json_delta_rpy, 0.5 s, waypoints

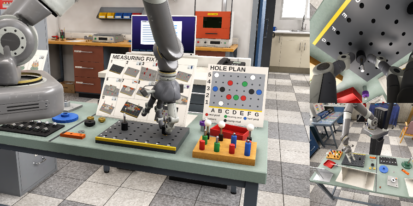R 556 104 36, 1 7 -100, 3 100 7, 29, tips 0 -28 176, 30 121 160, 0 25 178, -30 125 157. Base. Camera -22 -921 440, 45 86 -26, 89 -46 1

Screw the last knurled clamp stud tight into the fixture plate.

{"arm": {"position": {"x": -0.1, "y": -0.1, "z": 0.2}, "rotation": {"roll": 0.0, "pitch": 0.4, "yaw": 62.2}, "thumb": {"thumb_x": 0.0, "thumb_y": 0.1, "thumb_z": 0.1}, "index": {"index_x": 0.0, "index_y": 4.1, "index_z": -3.9}, "middle": {"middle_x": 0.0, "middle_y": 0.1, "middle_z": -0.1}, "ring": {"ring_x": 0.0, "ring_y": 0.0, "ring_z": 0.6}}, "base": {"forward": 0.2, "left": 0.0, "turn_left": 0.0}}
